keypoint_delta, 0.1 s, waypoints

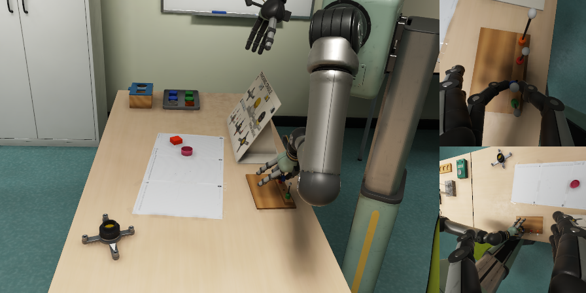R 153 347 1360, -26 90 -35, -18 31 93, 126, tips 0 -75 145, 23 74 147, 0 74 147, -23 74 147. L 273 786 1300, -7 87 48, 98 -2 18, 10, tips 0 16 144, 23 -84 142, 0 -12 146, -23 -89 140. Base. Camera 1610, 3 46 89, 100 -6 0

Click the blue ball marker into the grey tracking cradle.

R500500499499500501499500501 L458497477467500497489500494t500477488i500505503m500533480r500508504 B500499500
